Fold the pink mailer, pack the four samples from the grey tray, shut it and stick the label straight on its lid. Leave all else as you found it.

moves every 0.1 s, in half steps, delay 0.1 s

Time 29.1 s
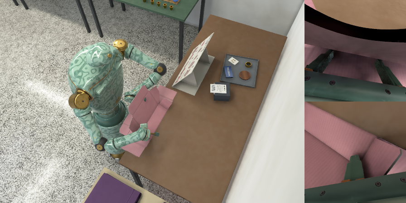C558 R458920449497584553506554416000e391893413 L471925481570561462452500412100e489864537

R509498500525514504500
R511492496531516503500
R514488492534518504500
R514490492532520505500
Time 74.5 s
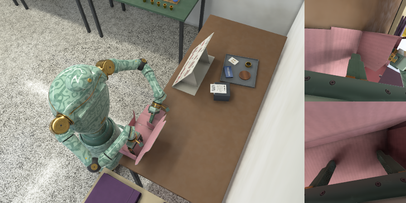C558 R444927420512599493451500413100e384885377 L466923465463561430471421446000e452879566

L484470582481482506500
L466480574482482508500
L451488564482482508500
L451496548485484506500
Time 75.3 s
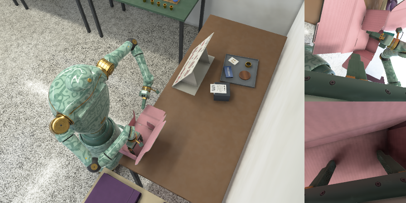C558 R444927420513599493451500413100e384885377 L452917491477541411489409461000e436856593

L460504527490490506500e432520526
L461502529491490505500e419522527
L456504515493492504500e421528519
L449510494e437532510
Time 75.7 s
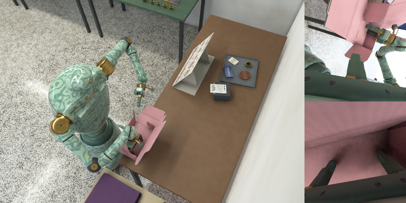C558 R444927420513599493451500413100e384885377 L443918496483533407494406467000e423858599

L443512476e450538500
L442514470e457538496
L452518455
L470524430
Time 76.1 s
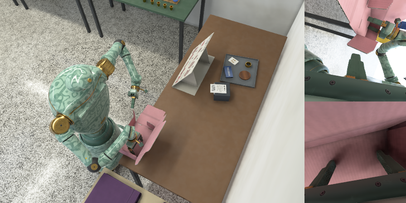C558 R444927420513599493451500413100e384885377 L432920493484531406495405469000e411866599

L505524438506502499500
L545514482514506497500
L571508513521508497500
L578504514528510496500
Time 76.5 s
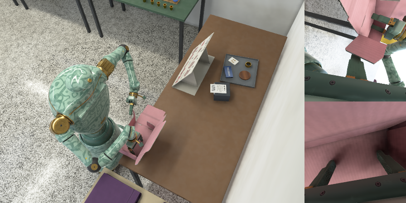C558 R444927420513599493451500413100e384885377 L432924483483535408494406465000e420872594

L579500498528512493500
L575498479524516494500
L567500460519518494500
L555500442519518494500
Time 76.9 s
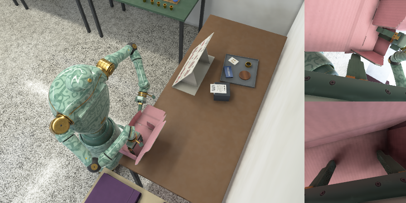C558 R444927420513599493451500413100e384885377 L447924483476552418486415450000e436867589

L536498430517518493500
L515496421515516494500
L491496422513516495500
L471496427514516492500
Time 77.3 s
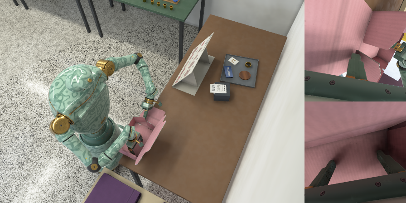C558 R444927420513599493451500413100e384885377 L455924467468564430474423442000e448881570

L451496440514516492500
L435492453512514493500
L443494472509510495500
L471496489
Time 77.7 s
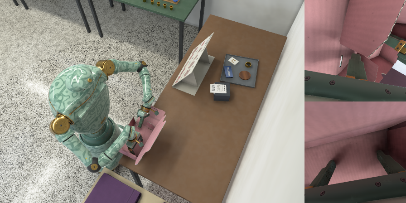C558 R444927420513599493451500413100e384885377 L446923456464571440464430438000e452885560

hold
L500500500
hold
hold
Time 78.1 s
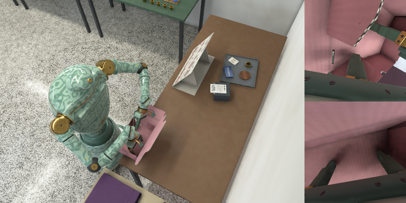C558 R444927420513599493451500413100e384885377 L442923455464573441462431438000e453885558

hold
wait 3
L520502507497498502500
L556504524491492505500
L571506545488486507500
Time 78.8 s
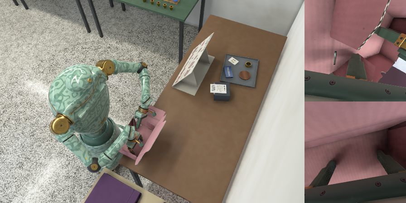C558 R444927420513599493451500413100e384885377 L445923456464571439464430439000e453885559

L562506566484480509500
L541498573483476507500
L521486571481472503500
L503482563478470501500
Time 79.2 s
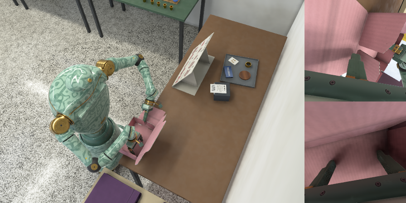C558 R444927420513599493451500413100e384885377 L456923470471562427477421443000e447879573

L488486561476470502500
L481492556478472501500
L475500546482474501500e449460549
L473506538484476500500e439486538
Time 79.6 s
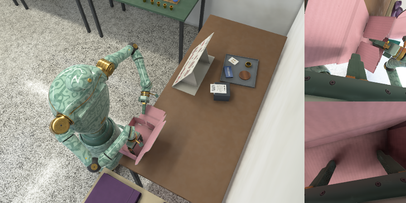C558 R444927420513599493451500413100e384885377 L454921482488549414488413452000e437865589

L471508539482476501500
L470508544480474502500
L475518546480472502500
L481534540480470502500
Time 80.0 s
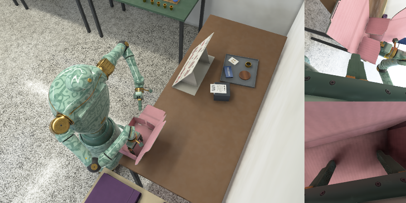C558 R444927420513599493451500413100e384885377 L447922491504537407497407463000e419866597

L492548518479470500500
L506552490478470501500
L517544461480472502500e423592426
L521528443487480501500e463574434
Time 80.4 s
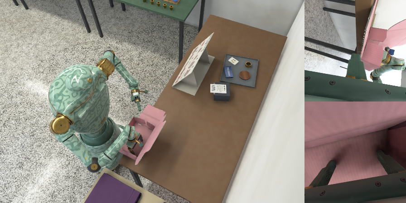C558 R444927420513599493451500413100e384885377 L447932493524522406504403478000e390883591

L522516440494488501500e496552452
L518510454498496501500e517532472
L511506471
hold
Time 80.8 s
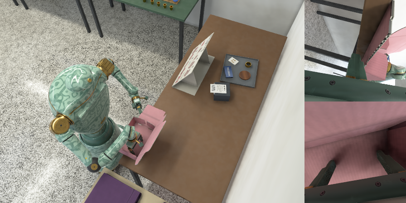C558 R444927420513599493451500413100e384885377 L450935482531518407505402483000e386895580

hold
hold
hold
L496492497
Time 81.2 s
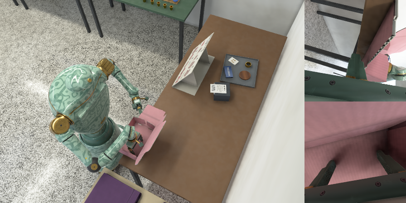C558 R444927420513599493451500413100e384885377 L451936481531518407506402483000e388896580

L493482495
L496468497497502499500
L500456500495508498500
L503450498495514498500
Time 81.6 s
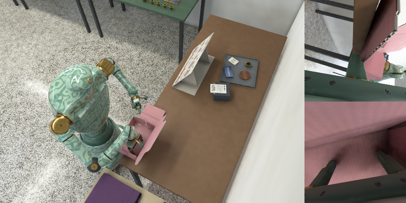C558 R444927420513599493451500413100e384885377 L450931481530517406505401484000e388894581

L504452491495518498500
L503458485495524498500
L503462480493532499500
L502466478494534501500
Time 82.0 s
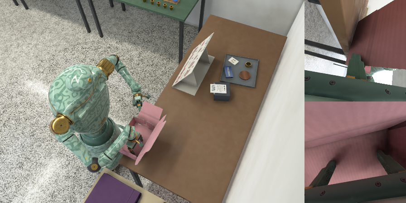C558 R444927420513599493451500413100e384885377 L450922479515514402502401486000e397890586

L499470478496534500500
L499476482496534500500
L501478490496534500521
L503478494498534501500
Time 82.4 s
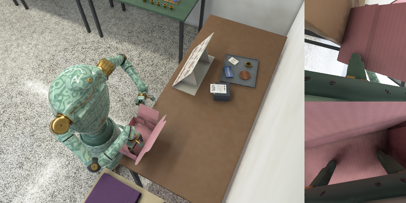C558 R444927420513599493451500413100e384885377 L450916475490510401499401490000e412889585

L502476492498534501538
L499474487498534501500
L494474481498534501540
L488476470502532499540
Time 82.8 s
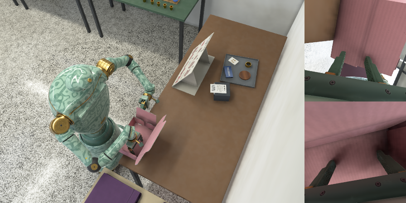C558 R444927420513599493451500413100e384885377 L450911473466509407497400492061e425888582

L480478461509526495518
L480488461520516491500
L484500472529506486500
L489506481533500482496
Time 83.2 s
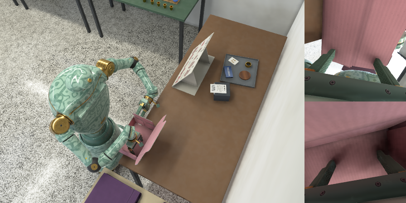C558 R444927420513599493451500413100e384885377 L446907466452523415489403480094e438886575

L491506484533500482493
L492510486533500482500
L493512488533502482496
L494514490533502482500
